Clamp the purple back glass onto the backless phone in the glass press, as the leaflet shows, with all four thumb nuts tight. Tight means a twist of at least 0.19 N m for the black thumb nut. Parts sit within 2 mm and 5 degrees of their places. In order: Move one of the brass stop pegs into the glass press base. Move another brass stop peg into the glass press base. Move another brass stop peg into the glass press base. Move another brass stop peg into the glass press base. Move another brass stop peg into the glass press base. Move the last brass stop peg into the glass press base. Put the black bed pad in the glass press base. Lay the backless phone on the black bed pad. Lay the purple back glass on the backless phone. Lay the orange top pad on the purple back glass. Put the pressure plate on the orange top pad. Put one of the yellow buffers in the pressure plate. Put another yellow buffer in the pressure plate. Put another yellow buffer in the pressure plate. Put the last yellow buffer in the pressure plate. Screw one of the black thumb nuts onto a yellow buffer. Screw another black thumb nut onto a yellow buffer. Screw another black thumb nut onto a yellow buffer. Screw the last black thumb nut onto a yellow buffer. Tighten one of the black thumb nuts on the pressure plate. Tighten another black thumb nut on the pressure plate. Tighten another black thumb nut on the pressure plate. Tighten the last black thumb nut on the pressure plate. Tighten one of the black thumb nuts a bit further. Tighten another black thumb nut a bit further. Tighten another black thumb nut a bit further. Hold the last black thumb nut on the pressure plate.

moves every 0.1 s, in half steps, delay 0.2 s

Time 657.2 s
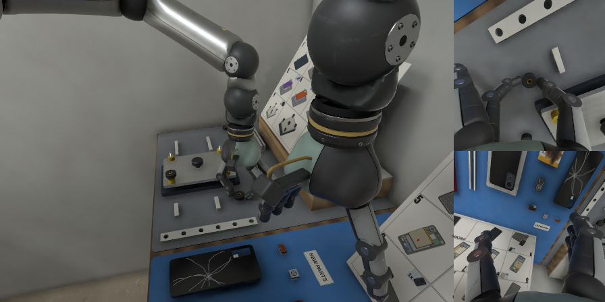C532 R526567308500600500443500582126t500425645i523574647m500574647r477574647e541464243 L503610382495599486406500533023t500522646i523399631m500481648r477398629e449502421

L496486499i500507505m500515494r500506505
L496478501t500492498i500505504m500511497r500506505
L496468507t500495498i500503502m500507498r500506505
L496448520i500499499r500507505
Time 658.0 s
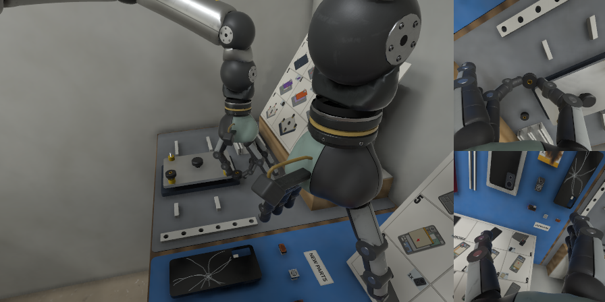C532 R526567308500600500443500582126t500425645i523574647m500574647r477574647e541463243 L502594387496599486406501533021t500521645i523409639m500482647r477411640e445493425

L482510545i500506503r500504502
L494510517i500504502r500503501
L500504502t500496499i500501500
Li500501500m500508497
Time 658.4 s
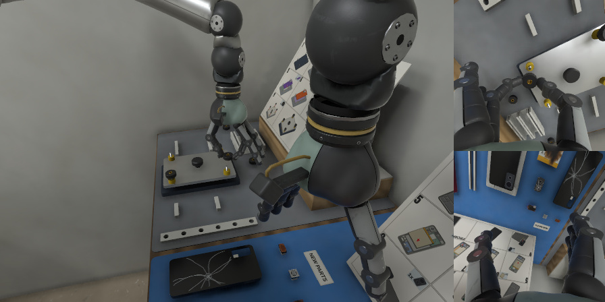C532 R525567308500600500443500582126t500425645i523574647m500574647r477574647e542463243 L497593401495599486406500533021t500521644i523414641m500482647r477415642e437489431

hold
hold
L496500499
L497500493
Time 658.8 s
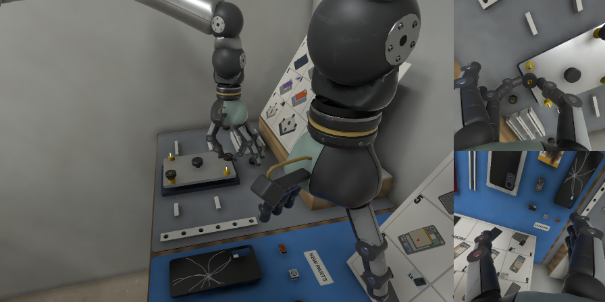C532 R526567308500600500443500582126t500425645i523574647m500574647r477574647e542463243 L497593401495599486406500533021t500521645i523416642m500482647r477416642e437490431

L496500489
L496500489
L496500489
L496500489
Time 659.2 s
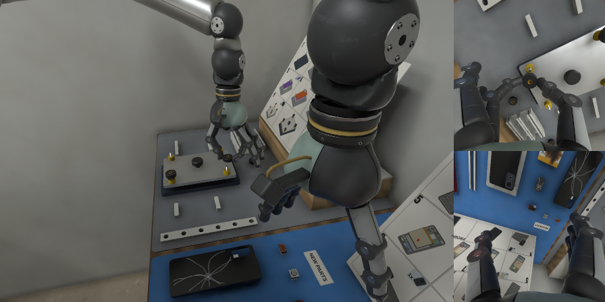C532 R526567308500600500443500582126t500425645i523574647m500574647r477574647e542463243 L497594399495599486406500533021t500521645i523416642m500482647r477416642e437490431

L496500489
L496502491
L495504493
L495506495
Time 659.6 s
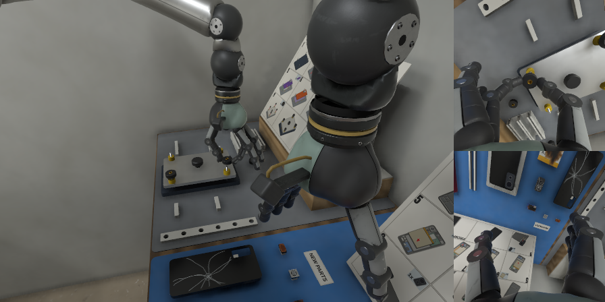C532 R526567308500600500443500582126t500425645i523574647m500574647r477574647e542463243 L497594397495599486406500533021t500521645i523416642m500482647r477416642e437490431

L497506495
L498506498
L498508500
L498508500
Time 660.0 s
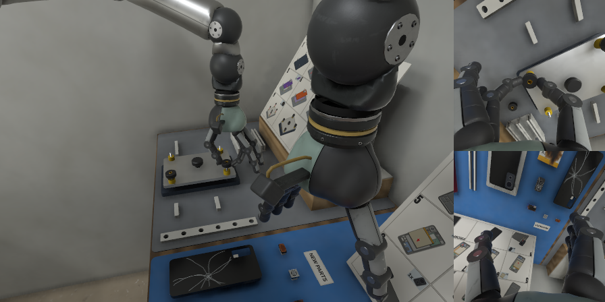C532 R526567308500600500443500582126t500425645i523574647m500574647r477574647e542463243 L496596396495599486406500533021t500521645i523416642m500482647r477416642e437491430

L498506500
hold
Lt500494498
Lr500500501
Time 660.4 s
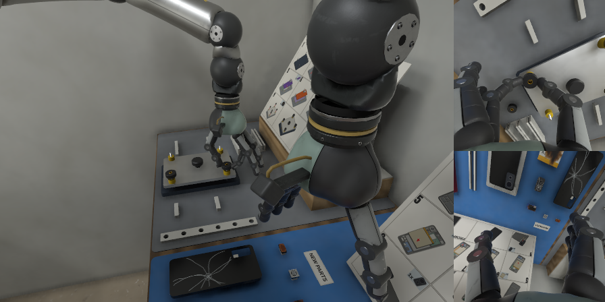C532 R526567308500600500443500582126t500425645i523574647m500574647r477574647e542463243 L496597396495599486406500533021t500522645i523416642m500483646r477416642e438492430

Li500501501r500501501
hold
hold
L498498498
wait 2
Lt500497499m500504499
Lt500499500m500501500
Lt500501500m500499500
Lm500499500
Lt500501500m500499500
Lt500501500m500498500
Lt500505500i500499499m500495500r500499499
Lt500508500i500490494m500492500r500490494
Lt500506500i500487492r500485491
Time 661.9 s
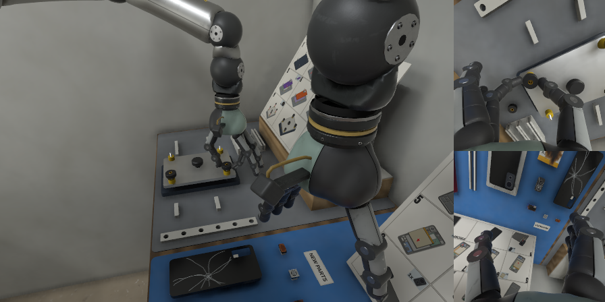C532 R526567308500600500443500582126t500425645i523574647m500574647r477574647e542463243 L496597396495599486406500533025t500524645i523417643m500481647r477417643e438493430

Lt500503500i500487491r500484490
Lt500499500i500489492r500489492
Lt500499500i500492494r500494495
Li500494495
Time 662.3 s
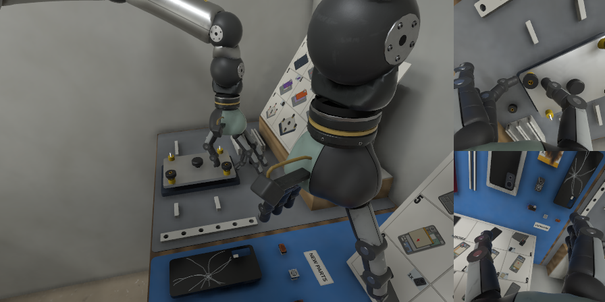C532 R526567308500600500443500582126t500425645i523574647m500574647r477574647e542463243 L496597396495599486406500533038t500530645i523406636m500474647r477404635e438493430

hold
L498496500r500499499
L498492500i500498498r500499499
L498484500i500498498
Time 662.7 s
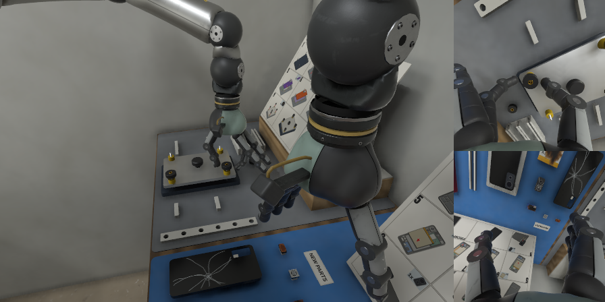C532 R526567308500600500443500582126t500425645i523574647m500574647r477574647e542463243 L496597396495599486406500533038t500529645i523400631m500473647r477398630e438493430

L500480500
L513486513500516500500t500499500m500501500r500498498
L531504536500542500500i500498498e540488476
L545520557500564500500i500495495e560488462
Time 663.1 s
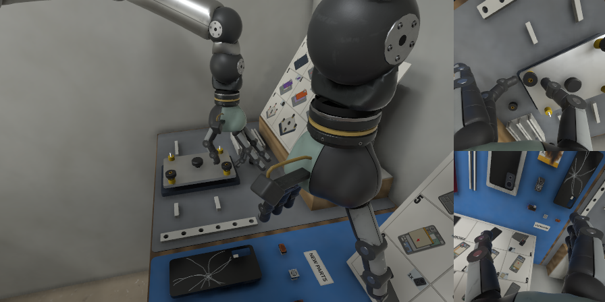C532 R526567308500600500443500582126t500425645i523574647m500574647r477574647e542463243 L496595396495599486406500533038t500529645i523402633m500473647r477399631e437491430

L556528572500576500500
L557532574500580500500
L556534572500584500500e578536425
L542530552500564498500e557546439
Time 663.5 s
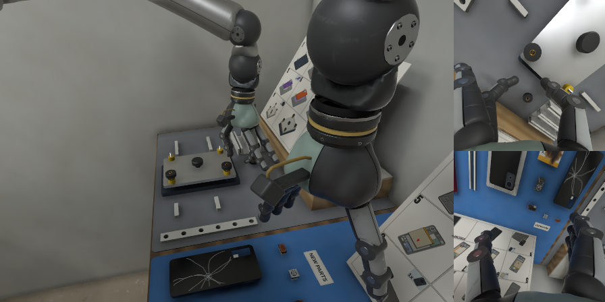C532 R526567308500600500443500582126t500425645i523574647m500574647r477574647e541464243 L506598408490599489428500569036t500528645i523403634m500474647r477399631e448489423

L521524527502532498500e529544461
L502514509e512526482
L496506501
L498500500500500498500
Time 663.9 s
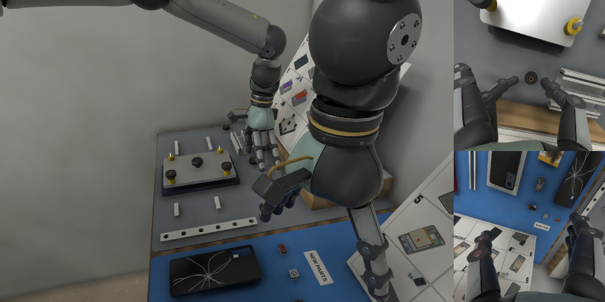C532 R526567308500600500443500582126t500425645i523574647m500574647r477574647e541463243 L515605419486599494465501594036t500528645i523402633m500474647r477399631e460497411

hold
hold
L498504502
L500508502500498500500
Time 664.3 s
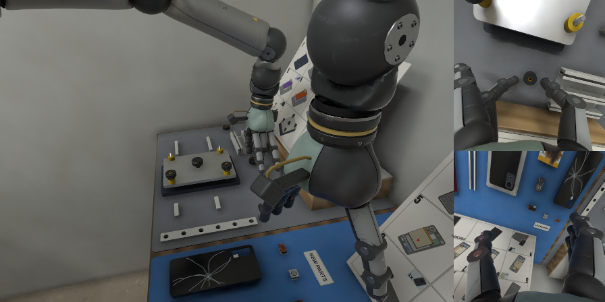C532 R525567308500600500443500582126t500425645i523574647m500574647r477574647e541463243 L515606419486599495465500594036t500528645i523402633m500474647r477399631e460498411

L500514502
L500516500t500498500m500502500r500498498
L498514502t500497499i500496496m500504499r500499499
L496510499t500493498i500498498m500509497r500501501
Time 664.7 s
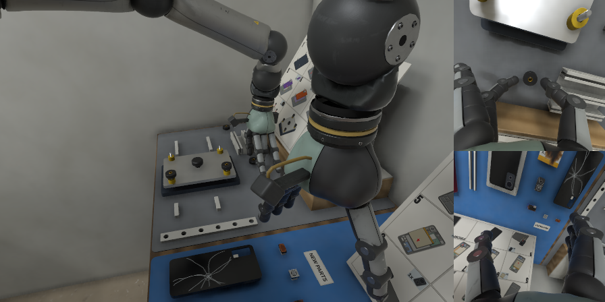C532 R526567308500600500443500582126t500425645i523574647m500574647r477574647e541463243 L516608420486599494465500594036t500528645i523402633m500474647r477399631e461500409

Lt500497500i500495496m500502500r500498498
L496500499t500496501m500503501
Lt500497501m500501502
Lt500496500m500504500
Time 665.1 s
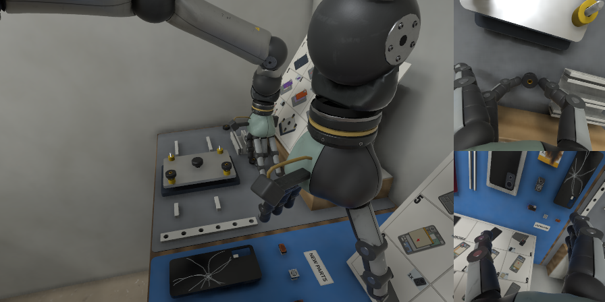C532 R526567308500600500443500582126t500425645i523574647m500574647r477574647e541463243 L516611420486599494464500593028t500525644i523403634m500479645r477400632e462502408

Lt500495500m500505500
Lt500494500m500505500
Lt500499500m500501500
Lt500495498i500500499m500507497r500498498
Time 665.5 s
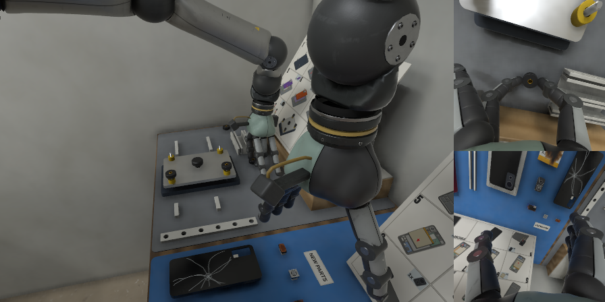C532 R526567308500600500443500582126t500425645i523574647m500574647r477574647e541463243 L516610420486599495464500593023t500523645i523399630m500482647r477400632e462502408

Lt500491496i500503503m500513494r500502501
Lt500488495i500506505m500516493r500505504
Li500507506m500514495r500506505
Li500507505m500514495r500505504
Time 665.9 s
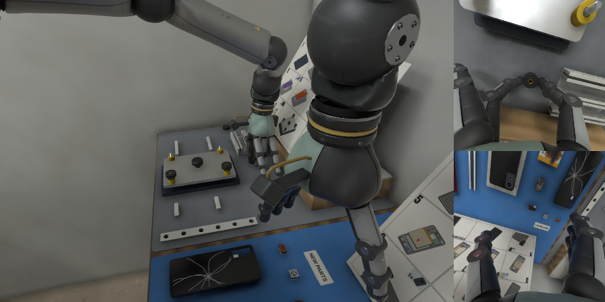C532 R526567308500600500443500582126t500425645i523574647m500574647r477574647e541463243 L516610420486599495464500593021t500522645i523400632m500484646r477401632e462502408

L497496497t500489497i500506505r500503502
L497492497r500503502
L496488499t500491497i500501501m500513495
L496488501t500495499m500508498r500503502
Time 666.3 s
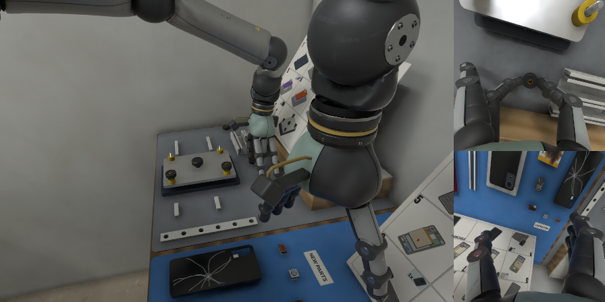C532 R526567308500600500443500582126t500425645i523574647m500574647r477574647e541463243 L516610420486599495465500594019t500521644i523410639m500483646r477409638e462502408

L496488501t500496499m500506498r500501501
L494484501i500499499
L489478502500498500500r500498498
L481474504500490500500i500497498r500497498
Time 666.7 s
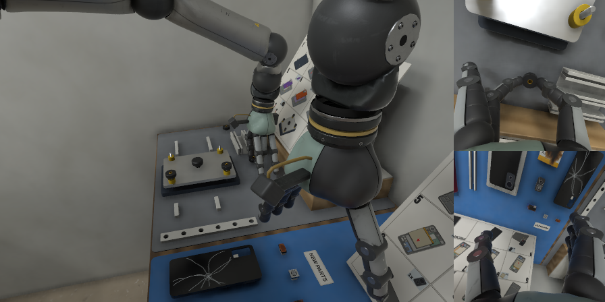C532 R526567308500600500443500582126t500425645i523574647m500574647r477574647e541463243 L516608420486599494465500594020t500521645i523411640m500483647r477411640e461500409

L453460510500468500500
L426446520500448500500
L412440526500438500500i500497498m500508497
L413446524500440500500t500494498i500499500m500510496r500500499e402468571
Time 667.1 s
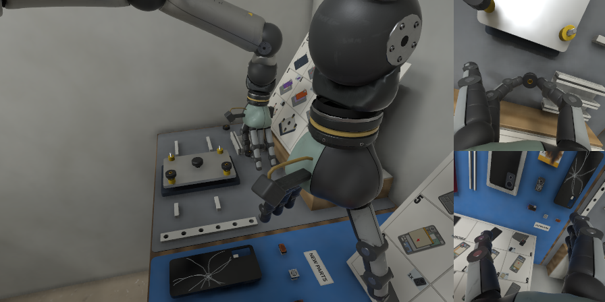C532 R526567308500600500443500582126t500425645i523574647m500574647r477574647e541463243 L511603421486599493454500589021t500521645i523411640m500483646r477410640e455495417

L443470516500462500500t500493498i500501501m500511496r500501501e439484536
L476496505498486502500t500491497i500502501m500513495r500502501
L494506499498496502500t500493498i500503502m500511497r500506503
Lt500495499m500507498r500504502
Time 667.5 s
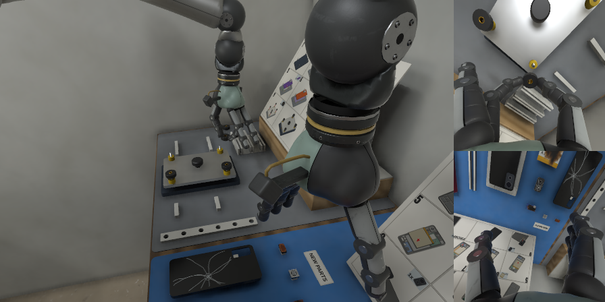C532 R525566308500600500443500582126t500425645i523574647m500574647r477574647e541463243 L495592426491599490424500565020t500521645i523409639m500483646r477410639e435489432

Lr500503502
Li500500499r500503502
Li500499499r500503501
Li500499499r500501500
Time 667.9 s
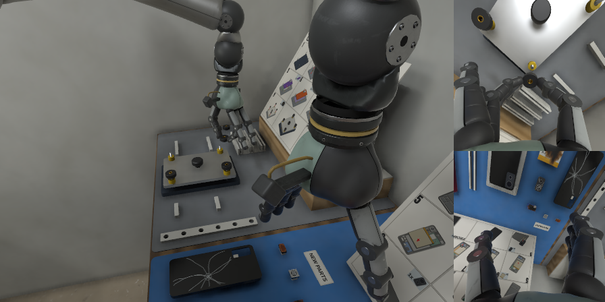C532 R526567308500600500443500582126t500425645i523574647m500574647r477574647e542463243 L495593426491599488423500563020t500521645i523412641m500483646r477414641e434490432

L497498497i500503501
L493500494
L491502494
L491502494
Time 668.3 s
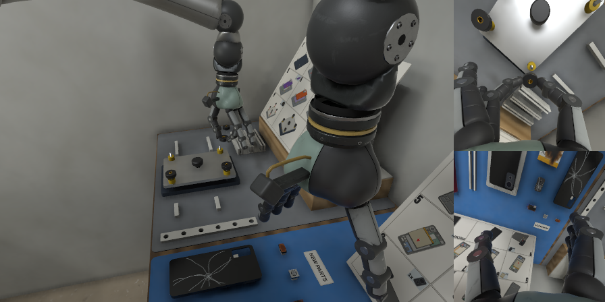C532 R525567308500600500443500582126t500425645i523574647m500574647r477574647e542463243 L494593426491599488423500563020t500521645i523412640m500483646r477416642e434490432

L491500494
L491500494
L491502494
L491502494
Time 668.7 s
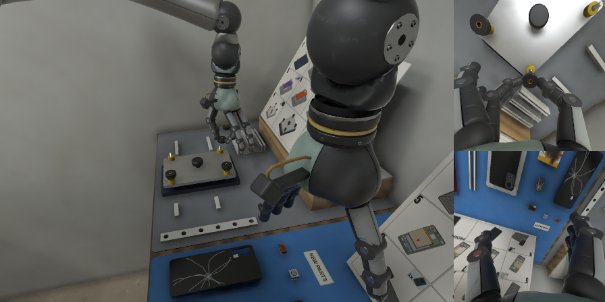C532 R525567308500600500443500582126t500425645i523574647m500574647r477574647e541463243 L493594425491599488423500563020t500521645i523416641m500483646r477415642e433490433

L491504494
L493506494
L495506497
L498508500
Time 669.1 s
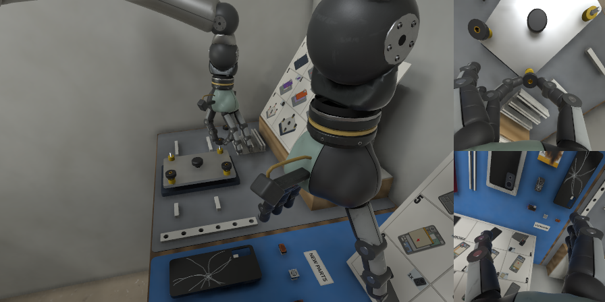C532 R525567308500600500443500582126t500425645i523574647m500574647r477574647e541463243 L491595424491599488423500563020t500521645i523415641m500483646r477415642e431491434

L498510500
L498498498t500494498i500501501m500508497r500501501
L498494498i500503502m500509497r500504502
Lt500494498i500505503r500505503
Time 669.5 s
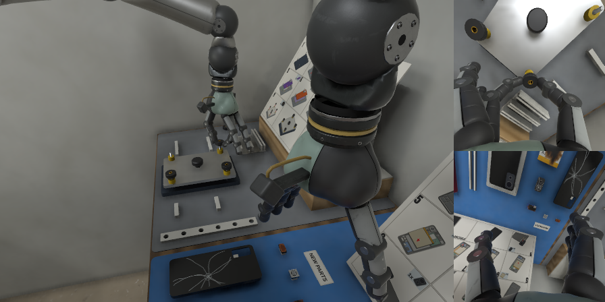C532 R525567308500600500443500582126t500425645i523574647m500574647r477574647e542463243 L491596424491599488423500563020t500521645i523415641m500483646r477415642e431492434

Li500505503
Li500504502r500504502
hold
Lt500495498i500501500m500506498r500501500
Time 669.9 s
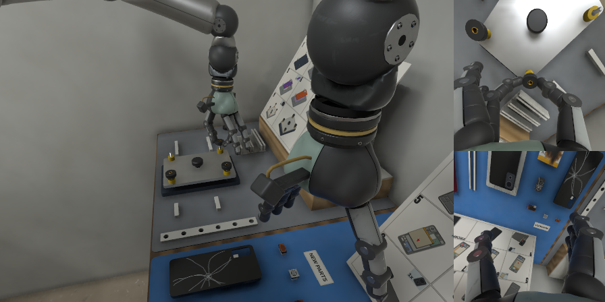C532 R526567308500600500443500582126t500425645i523574647m500574647r477574647e542463243 L491596424491599488423500563020t500521645i523418643m500483646r477419644e431491434

Li500498499r500498499
L498500500i500496498r500496498
L498502498i500496498m500507498r500496498
L498504498
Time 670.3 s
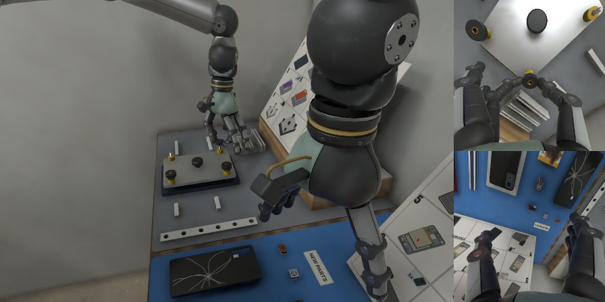C532 R525567308500600500443500582126t500425645i523574647m500574647r477574647e542463243 L491595424491599488423500563020t500521645i523421644m500483646r477421644e431491434

hold
L496502499t500496499i500498499r500498499
hold
L498502500
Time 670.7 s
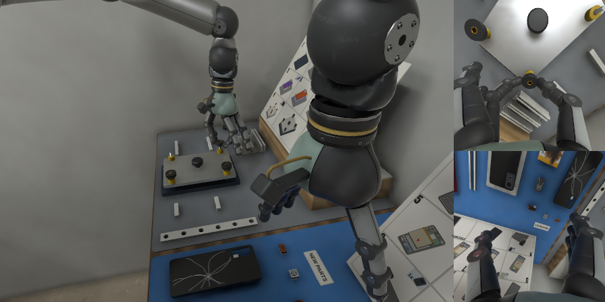C532 R526567308500600500443500582126t500425645i523574647m500574647r477574647e542463243 L491596423491599488423500563020t500521645i523418643m500482646r477418643e432492434

hold
L498502500
hold
hold
